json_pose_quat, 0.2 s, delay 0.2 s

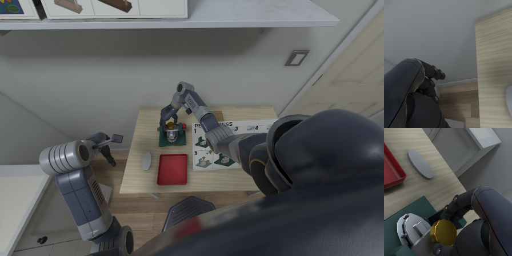R 559 -128 129, 0 -1 -100, 2 100 -1, 33, tips 16 22 124, 25 70 125, 6 71 125, -10 42 57, -22 41 52. L 442 155 281, 0 0 -100, -100 0 0, 72, tips 15 12 123, 16 -106 124, 6 -43 74, -10 -40 66, -21 -39 60. Base. Head -27 57. Camera 95 -33 788, 49 -25 -84, -46 -89 0
{"right": {"position": [0.559, -0.128, 0.129], "rotation": [0.002, 0.008, 1.000, -0.003], "gripper": 0.033, "thumb": [0.016, 0.022, 0.124], "index": [0.025, 0.070, 0.125], "middle": [0.006, 0.071, 0.125], "ring": [-0.010, 0.042, 0.057], "little": [-0.022, 0.041, 0.052]}, "left": {"position": [0.442, 0.155, 0.281], "rotation": [0.000, 0.707, -0.707, -0.001], "gripper": 0.072, "thumb": [0.015, 0.012, 0.123], "index": [0.016, -0.106, 0.124], "middle": [0.006, -0.043, 0.074], "ring": [-0.010, -0.040, 0.066], "little": [-0.021, -0.039, 0.060]}, "base": [0.000, 0.000, 0.000], "head": [-0.473, 0.989]}

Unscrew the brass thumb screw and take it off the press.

{"right": {"position": [0.560, -0.129, 0.129], "rotation": [0.002, -0.064, 0.998, 0.001], "gripper": 0.018, "thumb": [0.017, 0.053, 0.114], "index": [0.022, 0.054, 0.120], "middle": [0.006, 0.055, 0.119], "ring": [-0.010, 0.042, 0.056], "little": [-0.021, 0.041, 0.052]}, "left": {"position": [0.442, 0.156, 0.281], "little": [-0.021, -0.039, 0.059]}}
